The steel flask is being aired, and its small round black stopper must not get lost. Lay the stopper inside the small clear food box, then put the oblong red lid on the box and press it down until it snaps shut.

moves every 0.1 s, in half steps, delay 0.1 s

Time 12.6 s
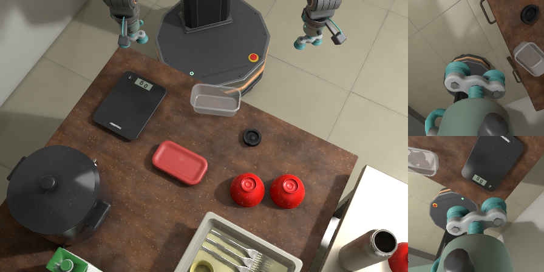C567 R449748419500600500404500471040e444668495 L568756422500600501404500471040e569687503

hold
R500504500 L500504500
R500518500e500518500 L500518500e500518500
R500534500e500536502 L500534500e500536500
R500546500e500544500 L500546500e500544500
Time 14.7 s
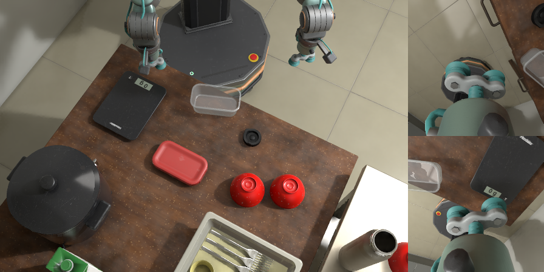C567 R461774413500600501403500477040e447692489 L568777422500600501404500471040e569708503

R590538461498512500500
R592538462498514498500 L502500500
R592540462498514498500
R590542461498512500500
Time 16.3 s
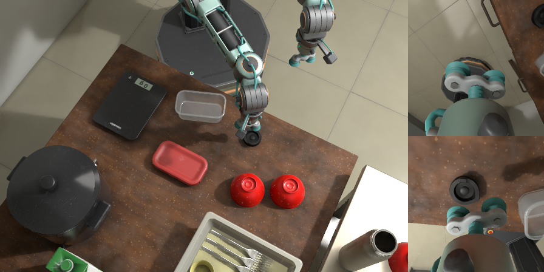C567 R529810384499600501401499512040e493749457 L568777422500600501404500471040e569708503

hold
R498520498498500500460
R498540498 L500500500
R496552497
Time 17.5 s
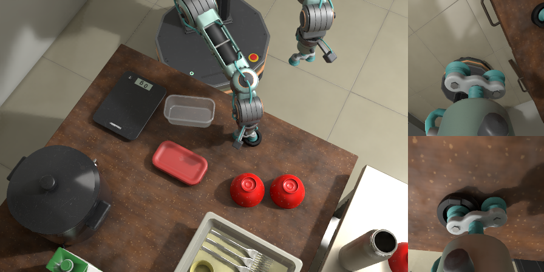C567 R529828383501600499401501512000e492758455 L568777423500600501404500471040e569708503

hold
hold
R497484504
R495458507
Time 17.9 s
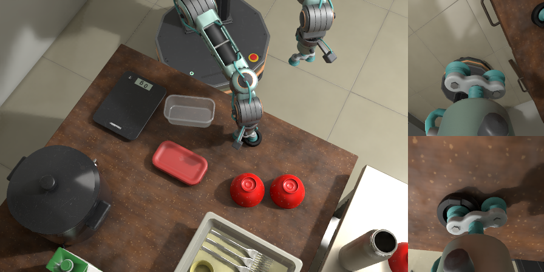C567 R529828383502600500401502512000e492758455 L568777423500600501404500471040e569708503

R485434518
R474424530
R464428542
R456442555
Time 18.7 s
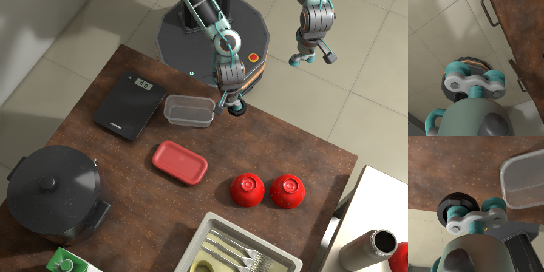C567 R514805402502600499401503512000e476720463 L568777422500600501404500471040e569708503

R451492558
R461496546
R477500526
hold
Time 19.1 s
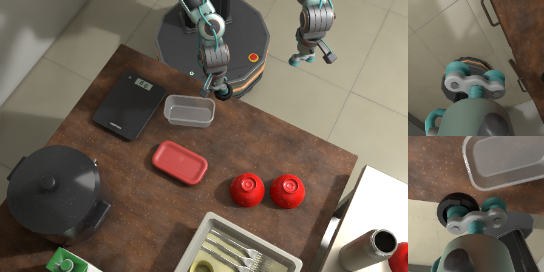C567 R504804413502600499401503512000e465709469 L568777422500600501404500471040e569708503

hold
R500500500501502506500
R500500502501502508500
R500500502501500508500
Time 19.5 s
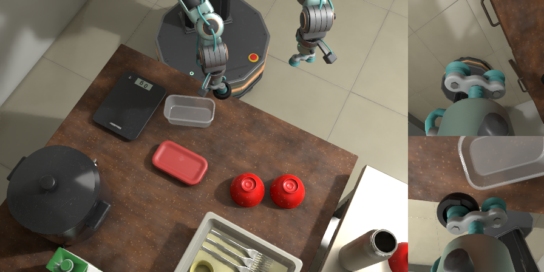C567 R504804414502600500401502513000e464709469 L568777422500600501404500471040e569708503

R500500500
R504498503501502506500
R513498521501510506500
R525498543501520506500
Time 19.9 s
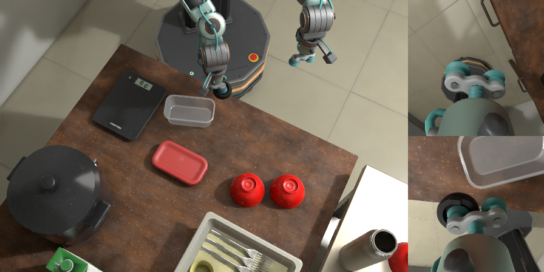C567 R504804414501600500401501514000e465709469 L568777422500600501404500471040e569708503

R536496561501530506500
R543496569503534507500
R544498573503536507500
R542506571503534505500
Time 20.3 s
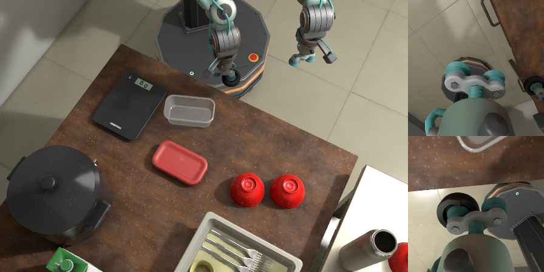C567 R513803428500600500407500536000e466706472 L568777422500600501404500471040e569708503

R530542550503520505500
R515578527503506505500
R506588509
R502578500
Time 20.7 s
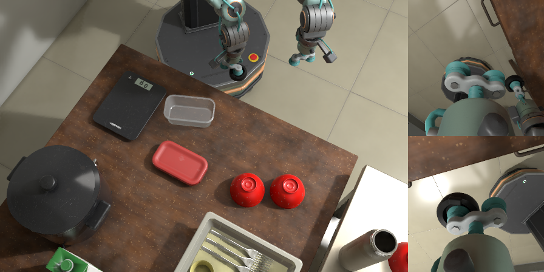C567 R518814437499600500412500548000e469708471 L568777422500600501404500471040e569708503

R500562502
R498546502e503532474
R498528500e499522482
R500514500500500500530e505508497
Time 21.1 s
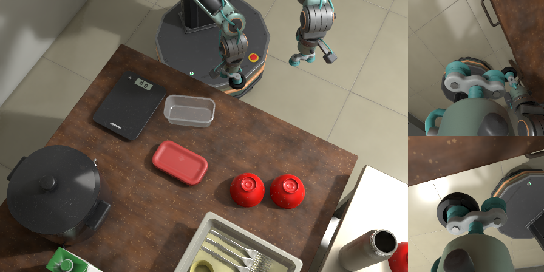C567 R518827437500600500412500548000e472717464 L568777422500600501404500471040e569708503

Re508500503
hold
R498500500
hold
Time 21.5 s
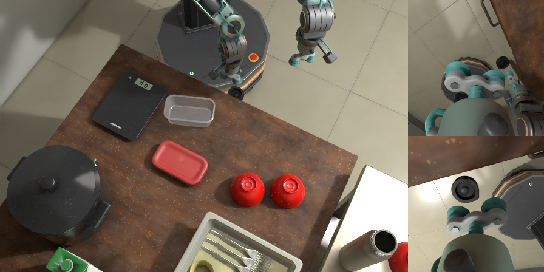C567 R518828437501600499412501547040e472718463 L568777422500600501404500471040e569708503

hold
hold
R498470498
R495440491
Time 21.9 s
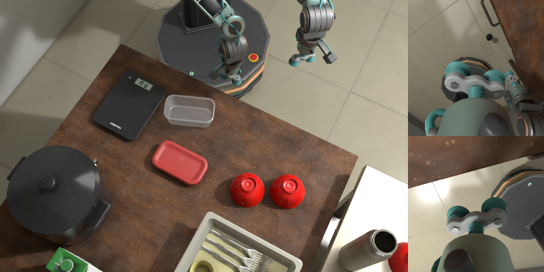C567 R518827437500600500412500547040e472718463 L568777422500600501404500471040e569708503

R484424475
R474424455
R461440434
R454460419
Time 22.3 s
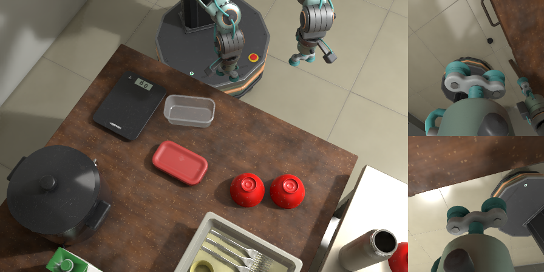C567 R514811430500600500412500547040e467710468 L568777422500600501404500471040e569708503

R451478412498500502500
R449492410
R447498409
R447500409
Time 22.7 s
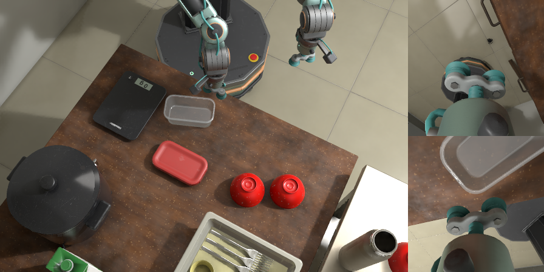C567 R503807410500600499412500548040e464712466 L568777422500600501404500471040e569708503

R447500409498500502500
R447500409
R447500409
R447502409498500502500
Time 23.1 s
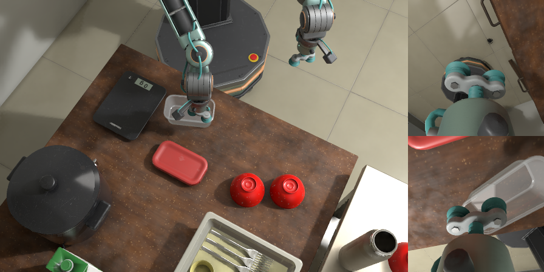C567 R491807390499600499412500548040e465721459 L568777422500600501404500471040e569708503

R449502410
R451502410
R457502423496498501500
R466502439
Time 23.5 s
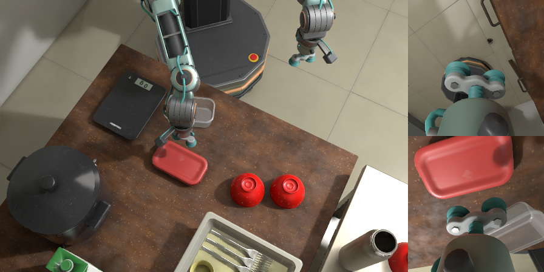C567 R480807370499600499412499548040e467738451 L568777422500600501404500471040e569708503

R482500466
hold
hold
hold
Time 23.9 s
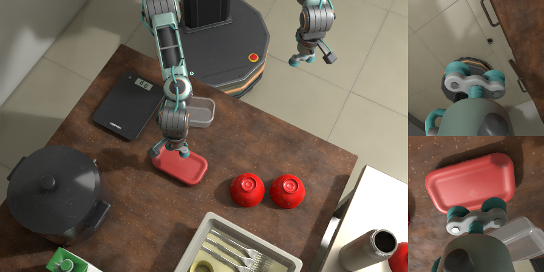C567 R476807364498600497412500547040e467751447 L568777422500600501404500471040e569708503

R510484522500496500500
R522468549500490500500
R531458575500486500500
R537460588502482500500
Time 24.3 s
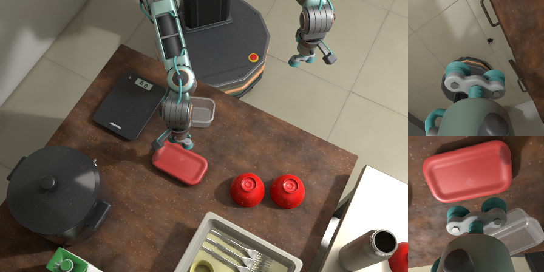C567 R479803371499600497410500543040e467739450 L568777422500600501404500471040e569708503

R542470595502482500500
R544482597502482500500
R546490598502482498500
R548496598502482498500
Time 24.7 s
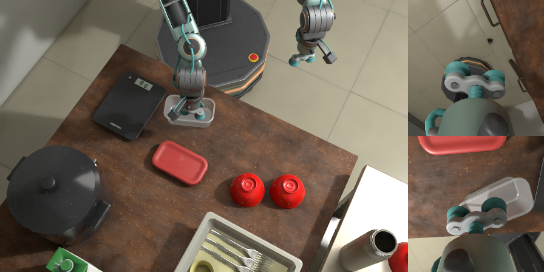C567 R489797392499600497404500529040e464717462 L568777422500600501404500471040e569709503

R545500599502482500500
R545500599504482501500
R548500598504482499500
R548500598502480498500
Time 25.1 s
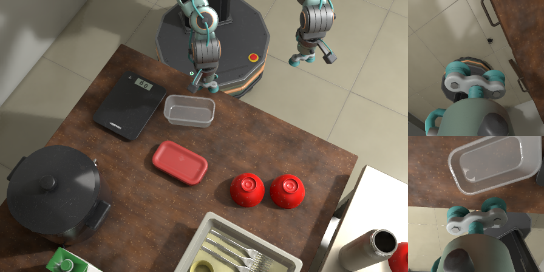C567 R498797414499600497401499516040e462705472 L568777422500600501404500471040e569708503

R548500598502482500500
R548500598502482500500
R548502598502482498500
R546504598504482499500
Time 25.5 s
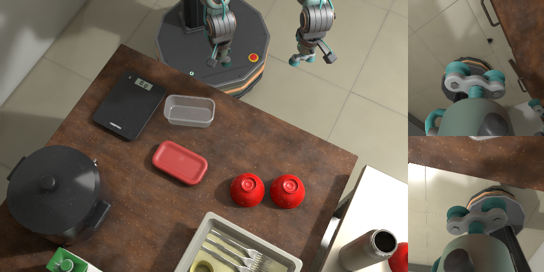C567 R509797436499600497400499501040e463698481 L568777422500600501404500471040e569708503

R546512596504482501500
R544524595502482500500
R543538591502482498500
R540554582502482498500
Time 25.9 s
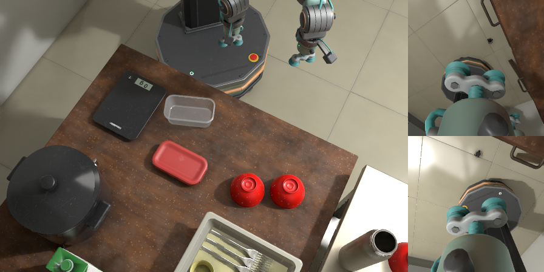C567 R518801457499600498401499487040e468695487 L568777422500600501404500471040e569708503

R532572569502480500500
R527586556502480500500
R521596542502482498500
R513600529502482498500
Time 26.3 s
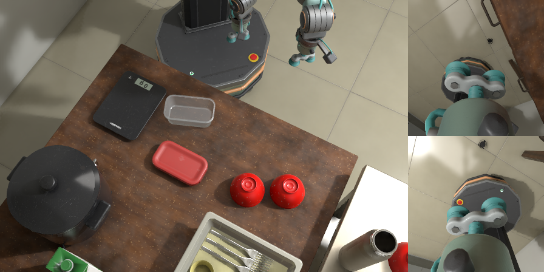C567 R525818471499600499404499472040e480700485 L568777422500600501404500471040e569708503

R507604518500482498500
R505604509500482498500e541584442
R501594504500484500500e524586435
R500578502500486500500e514578446
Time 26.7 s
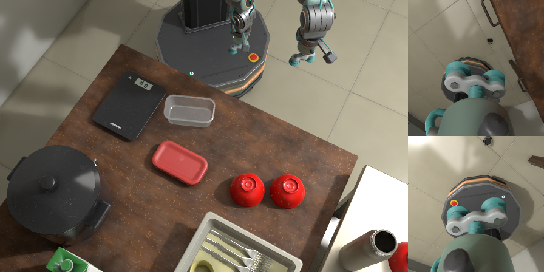C567 R527841475500600500408500460040e492716475 L568777422500600501404500471040e569708503

R500544502e504548468
R500514502
hold
hold
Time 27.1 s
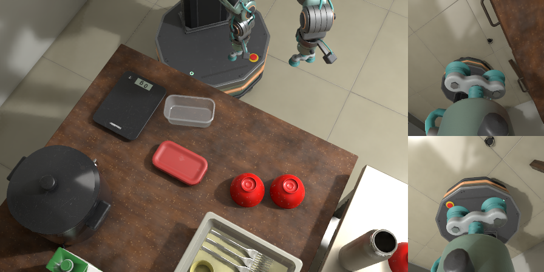C567 R527849475500600500410500455040e494727468 L568777422500600501404500471040e569708503

hold
R503504496
R506516489502502498500
R508536479504506499500
R510556469504510499500
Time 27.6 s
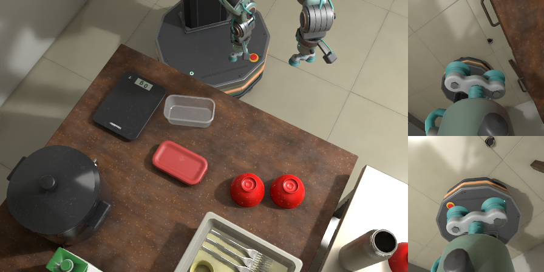C567 R527851474500600501410501456040e494729467 L568777422500600501404500471040e569708503

R511574459504510501500e518568477
R508594453504512501500e522586478
R503610448502512500500e518602477
R495624446502510500500e514612480
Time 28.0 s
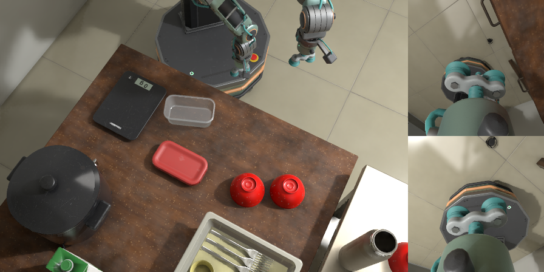C567 R530867465500600504407501464040e498744461 L568777422500600501404500471040e569708503

R489632449500508500500e512620488
R482636454e513626498 Le500502498
R476636461496500501500e509630508
R476632473494496501500e503626517
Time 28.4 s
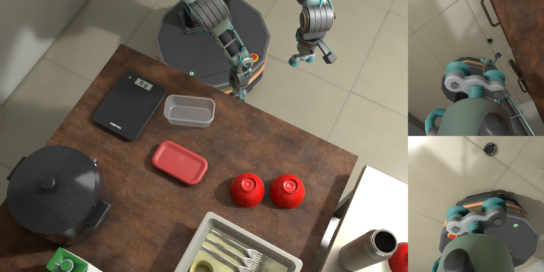C567 R527896454499600506405501469040e501770459 L568777422500600501404500471040e569708503

R478622484494492499500e503618527
R483608493494490499500e502602535
R489592504494488499500e500592536
R494576511494486497500e498576534
